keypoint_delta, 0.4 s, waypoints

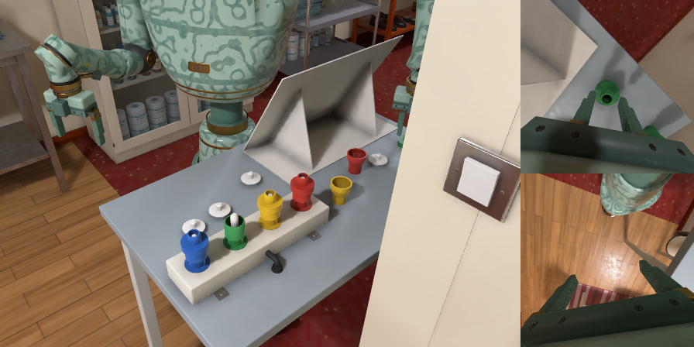R -453 591 960, 0 100 0, 94 0 -35, 110. L 399 635 1038, 0 100 0, 93 -1 -37, 41. Base. Camera 675, 0 60 80, 100 1 0

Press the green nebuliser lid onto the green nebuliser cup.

R499500500 L498513502499501499499501499 B500500500
